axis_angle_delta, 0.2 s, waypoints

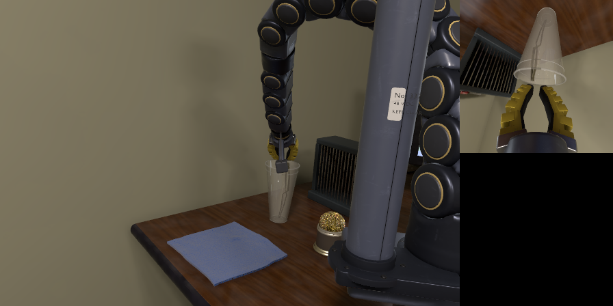R 437 225 176, 68 -7 -73, 4 100 -5, 12. Camera -459 189 429, 94 18 -28, 19 -98 3

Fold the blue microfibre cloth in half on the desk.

position: -0.4 0.0 1.5; rotation: -0.95 0.30 0.09 0.2; gripper: 1.0
